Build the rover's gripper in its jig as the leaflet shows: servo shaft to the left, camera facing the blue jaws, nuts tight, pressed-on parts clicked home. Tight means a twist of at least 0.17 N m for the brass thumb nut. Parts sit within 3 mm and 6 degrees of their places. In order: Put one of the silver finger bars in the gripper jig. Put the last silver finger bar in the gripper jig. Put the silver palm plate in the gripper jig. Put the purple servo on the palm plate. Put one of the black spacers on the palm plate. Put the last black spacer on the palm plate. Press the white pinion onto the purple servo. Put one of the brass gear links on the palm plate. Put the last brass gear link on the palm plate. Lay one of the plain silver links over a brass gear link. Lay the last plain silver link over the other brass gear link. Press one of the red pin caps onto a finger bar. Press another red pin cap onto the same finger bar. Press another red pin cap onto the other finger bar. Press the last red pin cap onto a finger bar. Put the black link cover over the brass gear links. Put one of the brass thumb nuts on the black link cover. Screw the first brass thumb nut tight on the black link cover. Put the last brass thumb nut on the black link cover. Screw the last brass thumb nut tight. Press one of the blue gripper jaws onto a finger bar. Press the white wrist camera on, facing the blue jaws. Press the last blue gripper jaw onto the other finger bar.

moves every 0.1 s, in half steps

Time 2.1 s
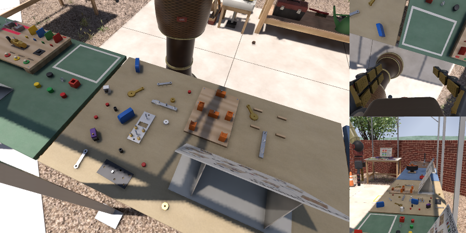C557 R419600476500600500400500505132e474453521

R503496503
R514490512
R529482527
R552480547
R570482565
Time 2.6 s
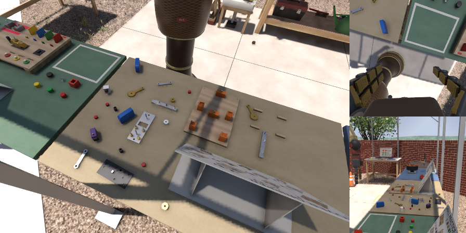C557 R424598480500600500400500505132e478450525

R572490566
R558494553
R555500550
R566504557
R571510562
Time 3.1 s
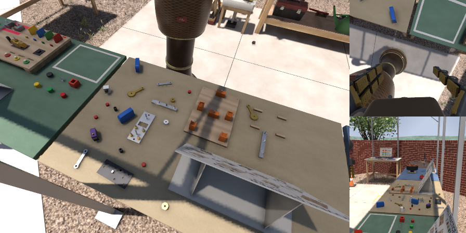C557 R442598497500600500400500505132e490445535

R562512554
R540510536
R517506516
hold
hold
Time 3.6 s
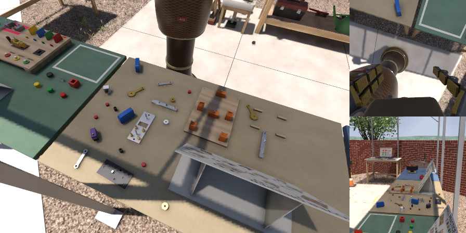C557 R449600502500600500400500505132e494444538

hold
hold
R504496505
R506494506
hold
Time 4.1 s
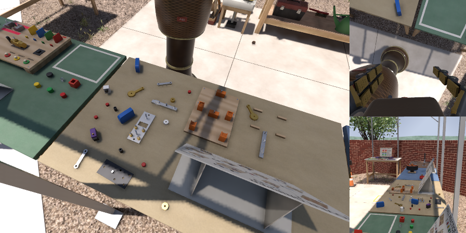C557 R449599503500600500400500505132e494443538

R503494503
hold
hold
hold
B502500500
B506502500
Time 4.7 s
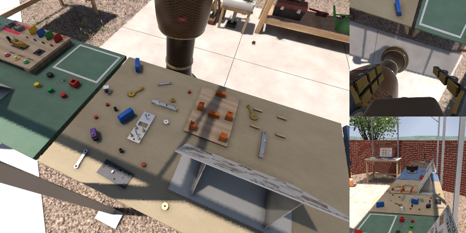C557 R449599503500600500400500505132e495443538

B511504500
B517506500
B523507500
B529509500
B533510500
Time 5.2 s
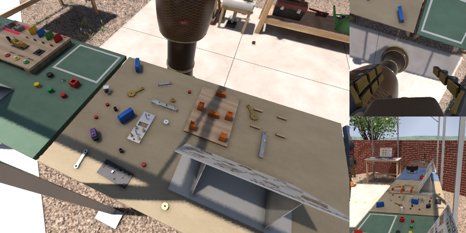C557 R452599492501600500400500505132e497443529

B537512500
B541513500
B545514500
B547514500
B548515500
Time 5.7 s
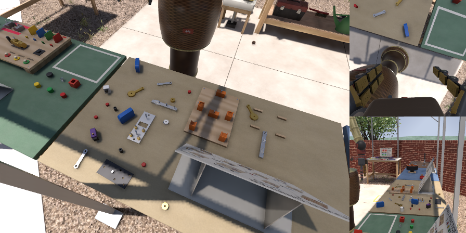C557 R457599469500600500400500505132e502443507

B548515499
B548515499
B547515500
B546514500
B543513500
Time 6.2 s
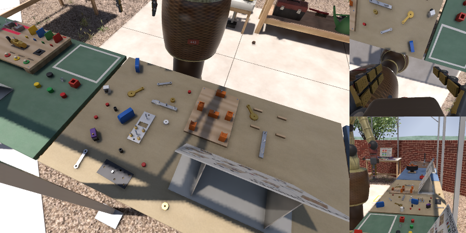C557 R464599445500600500400500506132e509443483

B540512500
B536512500
B532510500
B527508500
B521506500
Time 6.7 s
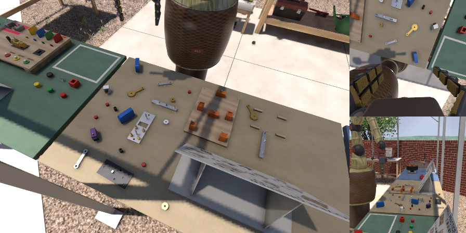C557 R468599428500600501400500506132e513443465

B515505500
B509503500
hold
hold
hold
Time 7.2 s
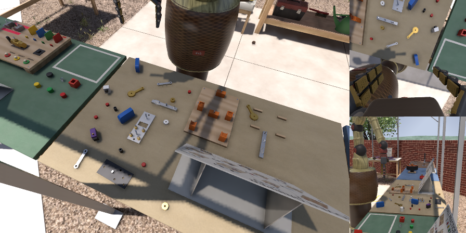C557 R469599425500600500400500506132e514443461

hold
hold
hold
hold
hold
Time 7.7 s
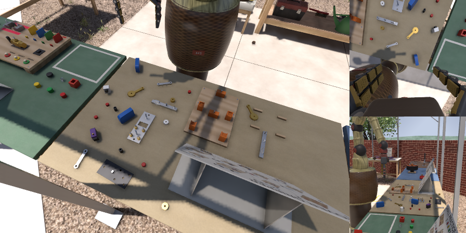C557 R468599425500600501400500506132e514443461

hold
R501502502
R502516501e497520497
R502534501e499536496
R503548503e497548497
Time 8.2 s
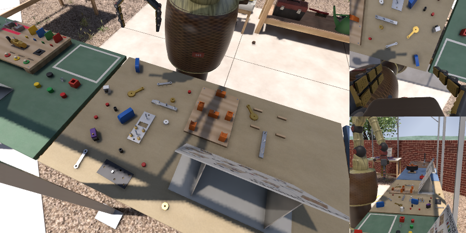C557 R468603425501600501400501506132e513447460

R501548502e494548495
R501546502e494548495
R501542502e499546498
R502540501e502544499
R502540501e500544500
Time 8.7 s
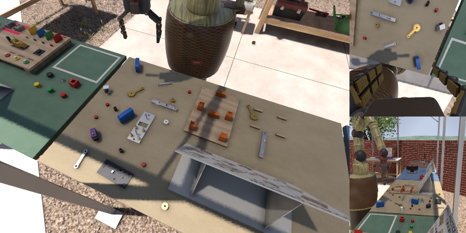C557 R468617425501600500400501506132e513459460

R502538501e502542499
R501528502e508538506
Re508522506
hold
R503496503
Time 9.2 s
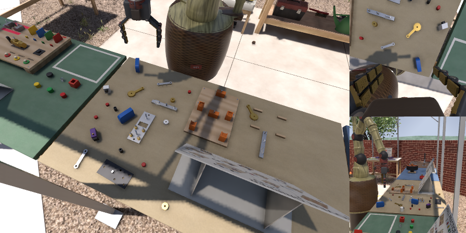C557 R468621425500600500400500506132e514466461

hold
hold
R509500487500516500460
R515504468500536500460
R525518444500560500460
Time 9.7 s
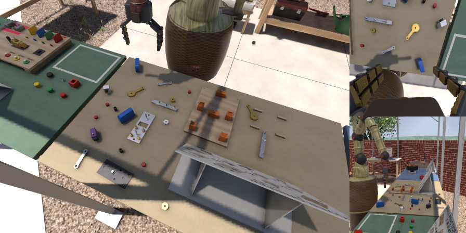C557 R470623421500600501402500522132e514466459

R530532428500578500500
R534542419498588501500
R535544416496588501460
R535542422496580499460
R534540425496574499460
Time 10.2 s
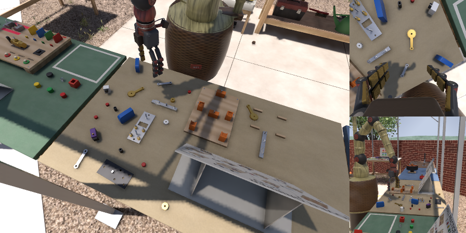C557 R478634400500600502443499582102e510473443

R535544422496582499460
R537548416496592499460
R538550411498596499460
R536550414498590499465
R530546432496574499500
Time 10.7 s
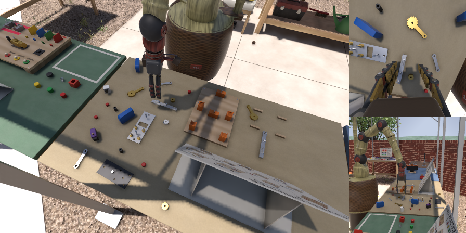C557 R487647379500600502518498598056e509484424

R521538454496554501500
R512520478496530501500
R506504492498510499500
R501496502
hold
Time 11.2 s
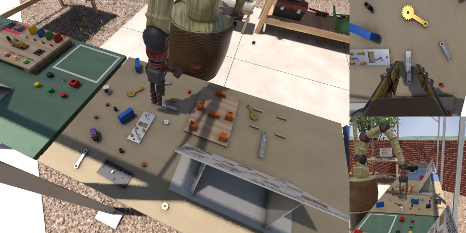C557 R489651375500600500535500594044e509488418

R502502501498500501486
R518526497498502501500
R532548496
R529556498500502500500
R514546498
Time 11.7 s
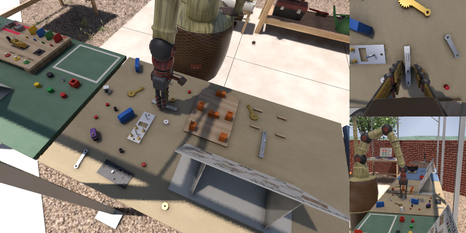C557 R494660373500600500537500593030e509494412

R504526501
hold
hold
R501496504498500501477
R501496502
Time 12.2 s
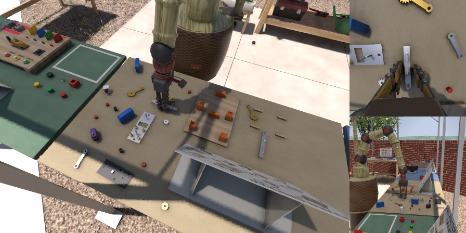C557 R494663374500600499537501593030e509496410

R501496502500500500500
hold
hold
R501498502
hold
